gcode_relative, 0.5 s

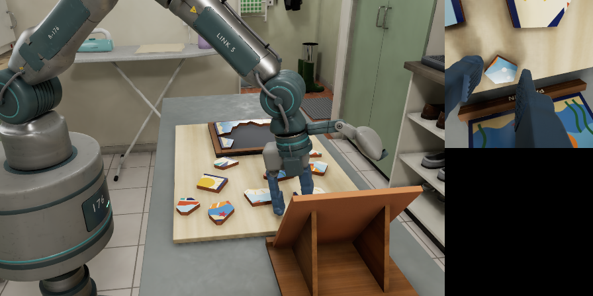R 686 -132 906, 23 -5 -97, 95 -19 24, 45. Base. Camera 599 -777 1355, -11 89 -44, 99 12 -2

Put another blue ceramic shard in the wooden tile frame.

G91 G1 X-0.9 Y0.5 Z-10.3
